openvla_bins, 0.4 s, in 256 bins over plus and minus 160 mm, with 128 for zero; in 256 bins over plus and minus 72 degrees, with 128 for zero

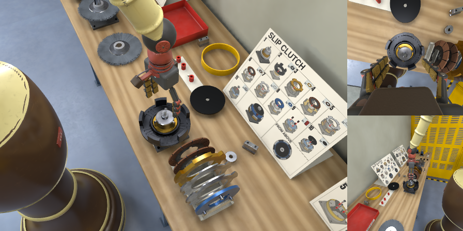R -31 -41 939, 1 54 84, 66 63 -41, 101. Base. Camera 962, 0 -54 -84

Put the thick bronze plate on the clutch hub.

128 120 110 128 130 131 195 128 128 128
